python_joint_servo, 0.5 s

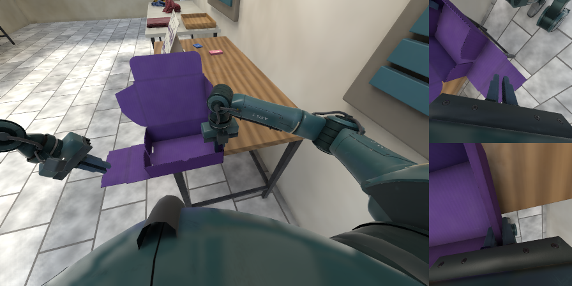R joints 60 32 -67 101 -114 100 -118, 448 -125 811, 0 0 -100, -1 -100 0, 9. L joints 79 69 -89 109 -79 61 -119, 436 240 850, 10 -45 -89, -42 79 -45, 8. Torso joints 329. Base. Head -14 49. Camera 104 -19 1254, 64 -16 -75, -25 -97 0
right.servo_j([1.053, 0.554, -1.174, 1.755, -1.988, 1.746, -2.061])
right.gripper.move(0.009)
left.servo_j([1.371, 1.207, -1.557, 1.908, -1.374, 1.057, -2.081])
left.gripper.move(0.008)
torso.move(0.329)
base.move(0.000, 0.000, 0.000)
head.move(-0.251, 0.851)

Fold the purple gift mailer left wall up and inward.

right.servo_j([1.050, 0.552, -1.177, 1.750, -1.992, 1.740, -2.061])
right.gripper.move(0.000)
left.servo_j([1.250, 1.301, -1.532, 1.787, -1.190, 1.077, -2.755])
left.gripper.move(0.000)
